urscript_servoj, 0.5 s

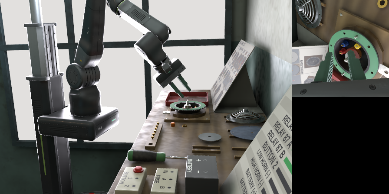R joints 18 29 90 44 46 9, 565 -95 110, 49 37 -79, -64 -46 -61, 25. Torso joints 424. Base. Camera 893 -1253 378, -38 90 -23, 93 38 -4
servoj([0.3134, 0.5006, 1.5772, 0.7692, 0.8100, 0.1587])
rq_move(198)
set_torso([0.424])
set_base([0.000, 0.000, 0.0000])

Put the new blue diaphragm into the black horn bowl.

servoj([0.3609, 0.7506, 1.2589, 0.6443, 0.7318, 0.4465])
set_base([0.000, 0.000, -0.0002])
